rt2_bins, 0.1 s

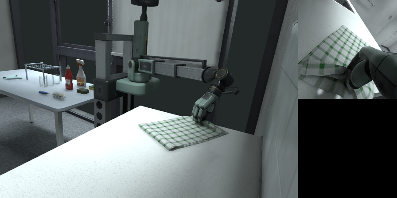R 693 -482 927, -2 -2 -100, -49 -87 2, 0, tips 15 49 118, 17 61 125, 3 56 123, -12 55 122. Camera 869 -1353 1292, -45 84 -30, 87 49 7

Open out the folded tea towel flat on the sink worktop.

0 128 128 134 128 128 128 255 128 128 128 128 128 128 128 128 128 128 128 128
